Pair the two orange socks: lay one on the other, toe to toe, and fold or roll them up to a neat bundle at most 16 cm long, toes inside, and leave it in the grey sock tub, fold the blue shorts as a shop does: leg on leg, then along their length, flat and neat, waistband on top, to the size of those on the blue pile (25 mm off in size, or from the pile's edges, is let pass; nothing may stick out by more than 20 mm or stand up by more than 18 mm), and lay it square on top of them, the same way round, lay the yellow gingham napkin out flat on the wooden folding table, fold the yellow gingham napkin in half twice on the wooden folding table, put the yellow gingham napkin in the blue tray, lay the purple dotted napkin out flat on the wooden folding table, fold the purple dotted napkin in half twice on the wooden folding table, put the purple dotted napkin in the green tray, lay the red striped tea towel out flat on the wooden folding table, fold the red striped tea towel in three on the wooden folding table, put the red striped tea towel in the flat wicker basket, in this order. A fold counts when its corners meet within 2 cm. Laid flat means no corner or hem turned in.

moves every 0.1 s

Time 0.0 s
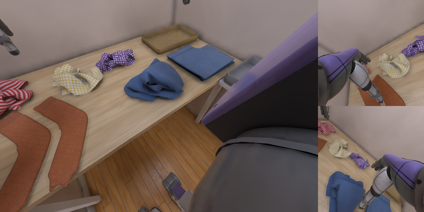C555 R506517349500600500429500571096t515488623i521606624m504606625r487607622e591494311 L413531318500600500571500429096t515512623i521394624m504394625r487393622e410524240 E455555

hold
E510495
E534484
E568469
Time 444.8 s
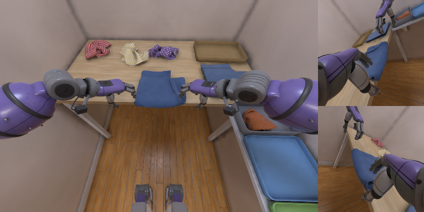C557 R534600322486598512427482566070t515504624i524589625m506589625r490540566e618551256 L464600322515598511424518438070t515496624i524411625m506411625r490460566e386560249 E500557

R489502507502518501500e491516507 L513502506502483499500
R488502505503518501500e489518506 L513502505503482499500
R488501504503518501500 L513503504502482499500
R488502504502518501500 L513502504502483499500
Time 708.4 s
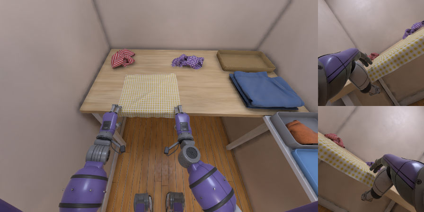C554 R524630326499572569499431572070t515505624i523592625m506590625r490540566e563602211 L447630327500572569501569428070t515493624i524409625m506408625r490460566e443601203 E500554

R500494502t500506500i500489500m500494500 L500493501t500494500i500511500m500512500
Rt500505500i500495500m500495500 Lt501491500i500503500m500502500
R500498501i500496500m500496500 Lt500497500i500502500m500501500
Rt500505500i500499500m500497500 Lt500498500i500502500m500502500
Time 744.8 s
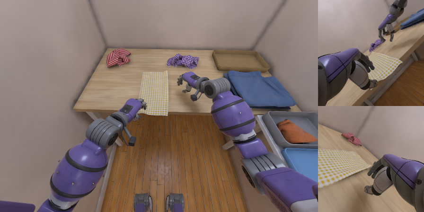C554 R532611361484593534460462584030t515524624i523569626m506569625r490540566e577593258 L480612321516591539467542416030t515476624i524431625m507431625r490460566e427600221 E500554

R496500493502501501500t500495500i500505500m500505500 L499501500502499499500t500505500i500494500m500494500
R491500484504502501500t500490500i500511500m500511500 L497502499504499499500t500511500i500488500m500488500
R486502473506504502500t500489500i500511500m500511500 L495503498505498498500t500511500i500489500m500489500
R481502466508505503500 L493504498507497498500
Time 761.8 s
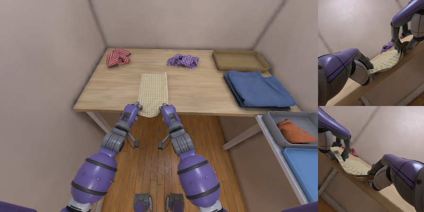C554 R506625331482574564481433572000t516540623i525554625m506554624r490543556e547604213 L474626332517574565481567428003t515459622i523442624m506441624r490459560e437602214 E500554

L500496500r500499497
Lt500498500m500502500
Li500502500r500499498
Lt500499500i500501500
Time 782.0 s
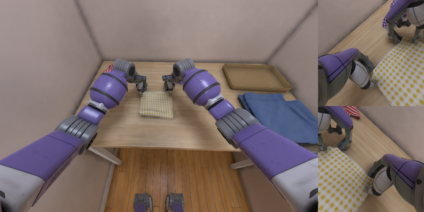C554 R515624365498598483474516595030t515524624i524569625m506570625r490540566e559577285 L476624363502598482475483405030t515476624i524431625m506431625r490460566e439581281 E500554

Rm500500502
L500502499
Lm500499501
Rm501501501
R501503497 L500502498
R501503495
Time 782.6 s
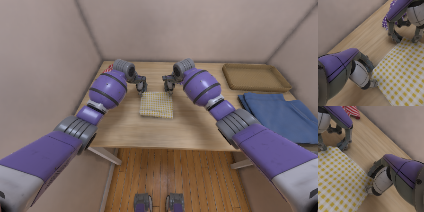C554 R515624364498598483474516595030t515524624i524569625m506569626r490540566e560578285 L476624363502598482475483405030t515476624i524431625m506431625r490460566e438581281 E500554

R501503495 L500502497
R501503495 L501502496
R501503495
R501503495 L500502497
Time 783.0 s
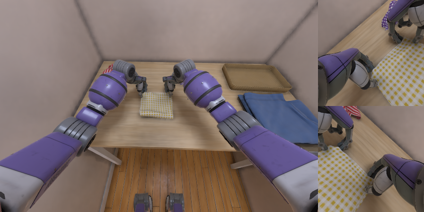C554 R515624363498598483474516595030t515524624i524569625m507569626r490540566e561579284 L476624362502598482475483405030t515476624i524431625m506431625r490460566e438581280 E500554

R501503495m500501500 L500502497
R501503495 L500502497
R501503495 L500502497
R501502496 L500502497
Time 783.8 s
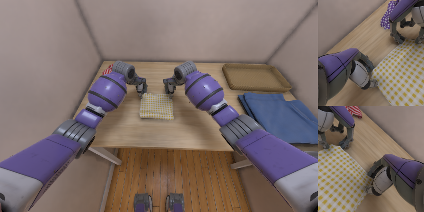C554 R515624359498598482474517595030t515524624i524569625m506569625r490540566e563580282 L476624360502598482475483405030t515476624i524431625m506431625r490460566e437583279 E500554

Rm499500501
hold
Lm501499500
R501498501499500500500
R501493502
R501488502501498501500 L500501499m500499501
R502484500503496501500m501500499
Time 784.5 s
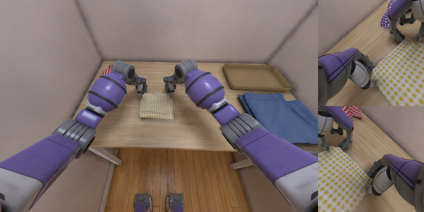C554 R516621360498598482473517595030t515524624i524569625m506570626r490540566e563580283 L476624360502598482475483405030t515476624i524431625m507431625r490460566e437583278 E500554

R503482498504494501500
R503481497504494502500
R503488498503496501500
R501496499
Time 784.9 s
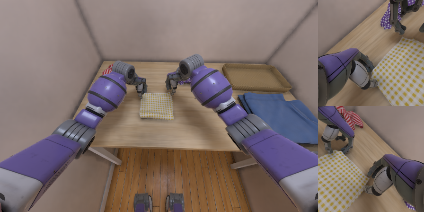C554 R517614359497599488466511593030t515524624i524569625m507570625r490540566e567579282 L476624360502598482475483405031t515476624i524431625m507430625r490460566e437583279 E500554

Lm499499501
hold
R499500499t500496500i500504500m500503500
R498499495501497501500t500491500i500510500m500509500
R497499490501493501500t500486500i500514500m500514500
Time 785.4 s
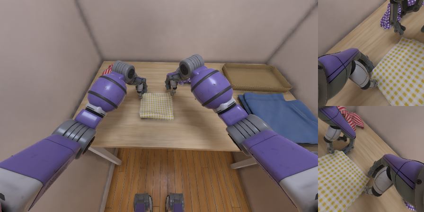C554 R516614358497599488464510593038t515520624i524574625m507574625r490540566e568580281 L476624360503598482475483405031t515476624i524431625m506430626r490460566e437583279 E500554

R496498485502488500500t500484500i500516500m500516500
R494497480503485500500t500483500i500517500m500517500 Lm501500500
R494497477503484500500t500482500i500517500m500517500
R494497477503484500500t501483499i500515499m500517500
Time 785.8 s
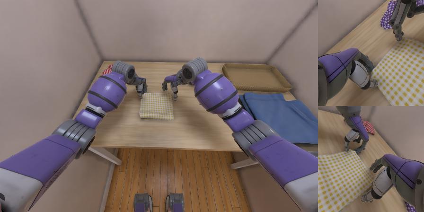C554 R514613350499600492446506584082t514498625i524596626m507596626r490540566e572582277 L476624360502598482475483405030t515476624i524431625m507431625r490460566e437583279 E500554

R494497477503483500500
R493496477503483501500i500504499
R493497477503483501500 Lm499499500
R493497477503484501500
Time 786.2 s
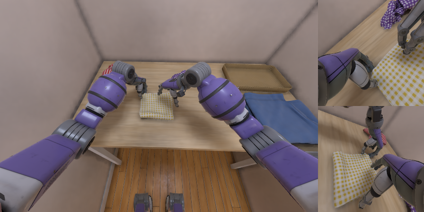C554 R512611341500600497427502568096t515488623i524606624m507607625r490540566e578583273 L476624360503598482475483405030t515476624i524431625m507431625r490460566e437583279 E500554

R493498478502484500500
R492500478501483500500
R490502479500483501500 Lm500500501
R489504480500484502500
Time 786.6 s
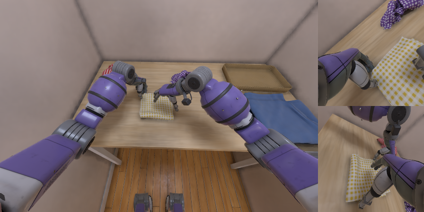C554 R508611331500600500412500548096t515488623i524606624m507607625r490540566e580583271 L476624360503598482475483405030t515476624i524431625m506431625r490460566e437583279 E500554

R489505481500484501500
R489505481500483501500
R488505480500483501500
R489505480500484501500
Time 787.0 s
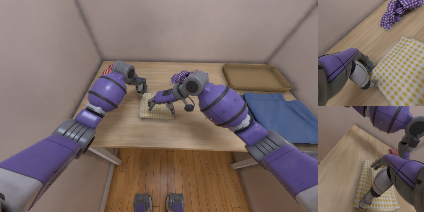C554 R503613323498600500403498525096t515488623i524606624m507607625r490540566e580583270 L476624360502598482475483405030t515476624i524431625m506431625r490460566e437583279 E500554

R489505480500484501500
R490506481500485501500 Lm501499501
R491508484500487501500
R493509490499491500500
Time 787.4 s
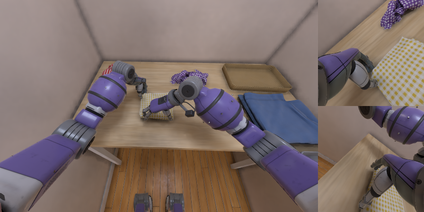C554 R499616315497600500400497503096t515488623i524606624m507607625r490540566e579584270 L476624360502598482475483405030t515476624i524431625m507431625r490460566e437583279 E500554

R496511495
R498512498500499500500
R499513498
R499513499 Lm500498501
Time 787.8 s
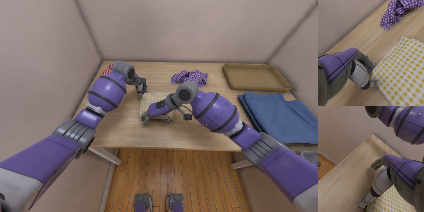C554 R498621313497600500400497499096t515488623i524606624m507607625r490540566e578586269 L476624360502598482475483405030t515476624i524431625m507431625r490460566e437583279 E500554

R499510500
R499507500 Lm499498501
R499504500
hold
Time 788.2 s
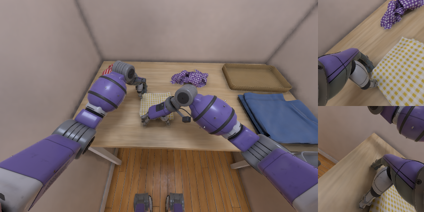C554 R497624313497600500400497499096t515488623i524606624m507607625r490540566e578587268 L476624360502598482475483405030t515476624i524431625m506431625r490460566e437583279 E500554

hold
R500500500
hold
hold
hold
Lm501498500
hold
hold
Lm500498501
hold
hold
hold
hold
hold
hold
hold
Lm500498502
hold
hold
hold
hold
hold
hold
Lm500497501
hold
hold
hold
hold
hold
Lm500497500
hold
hold
hold
hold
hold
Lm500498502
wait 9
Lm500497501
hold
hold
hold
hold
hold
hold
R499501502
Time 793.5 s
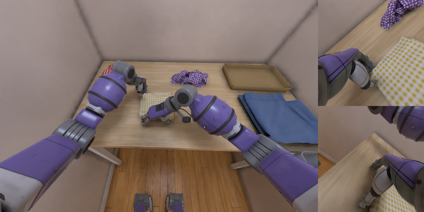C554 R497624313497600500400497499096t515488623i524606624m507607625r490540566e578587268 L476624360502598482475483405030t515476624i524431625m506431625r490460566e437583279 E500554

R499501505500501499500
R499501506500502498500
R499501506500502498500
R499501506
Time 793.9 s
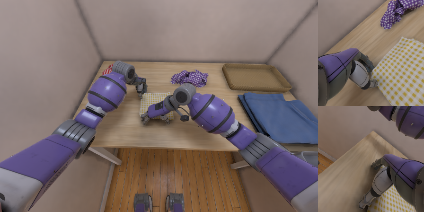C554 R497625315499600500400499501096t515488623i524606624m507607625r490540566e576586270 L476624360502598482475483405030t515476624i524431625m506431625r490460566e437583279 E500554

R499501505500501499500
R500500503500501499500
hold
R500500501
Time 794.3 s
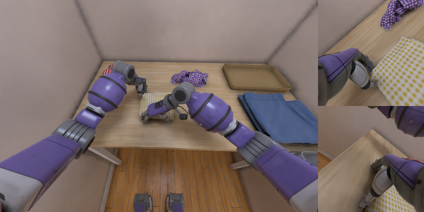C554 R497625316500600500400500502096t515488623i524606624m507607625r490540566e575586271 L476624360502598482475483405030t515476624i524431625m506431625r490460566e437583279 E500554

hold
Lm501497501
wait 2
L500501499m500497501
L501501497
L501502496
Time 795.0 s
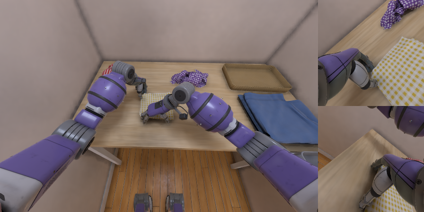C554 R497625316500600500400500502096t515488623i524606624m507607625r490540566e575586271 L476624359502598482476483405031t515476624i524431625m507429625r490460566e437583278 E500554

L501502495
L501502495m500499501
L501502495m500500501
L501502495
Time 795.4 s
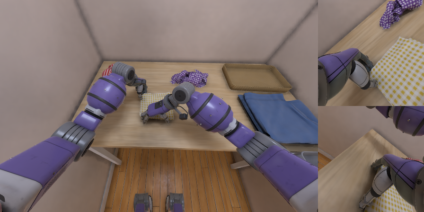C554 R497625316500600500400500502096t515488623i524606624m507607625r490540566e575586271 L476624358502598482475483405032t515476624i524431625m506429626r490460566e436584277 E500554

L501502495m500501500
L501502495
L501502495m500501500
hold
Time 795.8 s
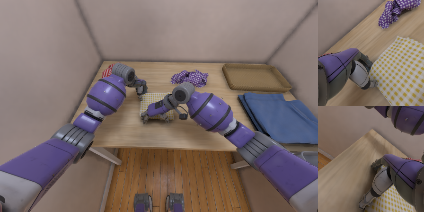C554 R497625316500600500400500502096t515488623i524606624m507607625r490540566e575586270 L477624356502598482475483405031t515476624i524431625m506430625r490460566e436585276 E500554

hold
hold
Lm500501501
hold
hold
hold
hold
Lm500499500
hold
hold
hold
Lm500499501
hold
hold
hold
hold
hold
Lm500498501
hold
hold
hold
hold
hold
hold
hold
hold
hold
hold
hold
hold
Lm500497501
hold
hold
hold
R500500500
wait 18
L499501499503500499500
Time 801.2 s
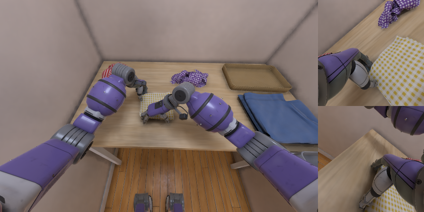C554 R497625316500600500400500502096t515488623i524606624m507607625r490540566e575586271 L477624355502598482475483405030t515476624i524431625m506431625r490460566e436585276 E500554

L499501498506500498500
hold
hold
hold
hold
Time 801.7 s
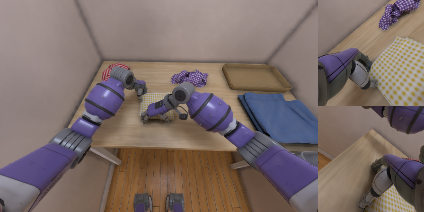C554 R497625316500600500400500502096t515488623i524606624m507607625r490540566e575586270 L476624355504599487475488404031t515476624i524431625m506430625r490460566e434587273 E500554

Lm501499501
L501500502501500500500t500494500i500505500m500506500
L501500503502500500500t500489500i500511500m500511500
L501500503502500499500t500495499i500502500m500503499
L501500502502500499500t501487496i499506498m500506497r500500497
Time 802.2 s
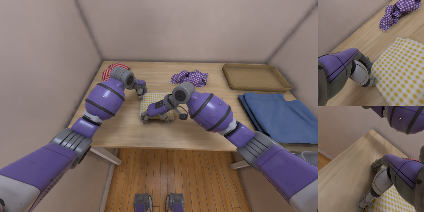C554 R497625316500600500400500502096t515488623i524606624m507607625r490540566e575586270 L477624356504599489475491404015t515468624i524438625m507438625r490460566e434587273 E500554

L501499502502500500500t502481493i499509497m499509496
L501499503502500500500m499510497r500500497
L501499503502500499500t501490497r500500497
L501500502502500499500r500500497
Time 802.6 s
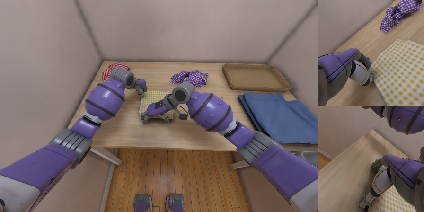C554 R497625316500600500400500502096t515488623i524606624m507607625r490540566e575586270 L477624357505600492475494403000t516458621i523442624m506443623r490460562e434587272 E500554

L500500501i499505499m500505498r500500497
Lt501491497m500506498r500499497
hold
Lt500493497r500499498
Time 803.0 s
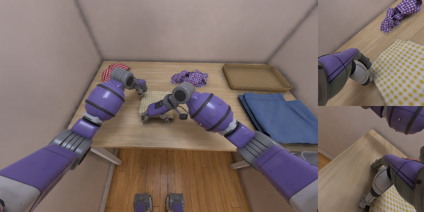C554 R497625316500600500400500502096t515488623i524606624m507607625r490540566e575586270 L477624358505600493475495403000t516458622i523442624m506443624r490459558e434587272 E500554

Lt500495499i499504499m500504499r500499498
Lt500497499i500503499m500503499
Lt500495499i500504499m500504499r499499499
L500499501t501488496i499507498m499508497
Lt501487495i498508497m499508496r500499500
L501499501t501487495m499509496
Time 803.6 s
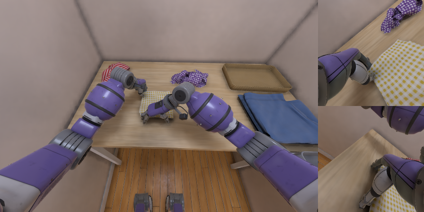C554 R497625316500600500400500502096t515488623i524606624m507607625r490540566e575586270 L477623358505600493475495403000t516458622i523443625m506443625r489457556e434587272 E500554

L501499501i499509497
hold
L500500501
Lt501486495
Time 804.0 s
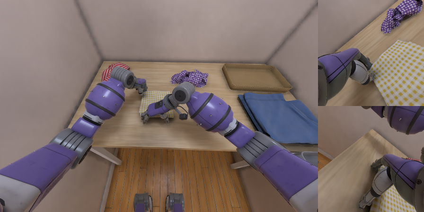C554 R497625316500600500400500502096t515488623i524606624m507607625r490540566e575586270 L477623358505600493475495403000t516458622i524443625m505444625r490457556e435587273 E500554

hold
Lt501486494i498509497
Lt501486494m500510495
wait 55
R500497499t500509501i500492501m500495500
R500494498t500514501i500486501m500490500
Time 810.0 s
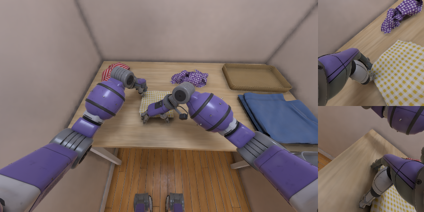C554 R497624316500600500400500502096t515490624i524603625m507605625r490540566e575586270 L477623358505600493475495403000t517458623i524443625m506444625r490457556e435587273 E500554

R501491498500501500500t500514501i500486501m500488500
R502488498500502500500t499505500i500495500m500488500
R504485499500505500500t499503500i500497500m500495500
R506483501500509500500t500502500i500501500m499500500
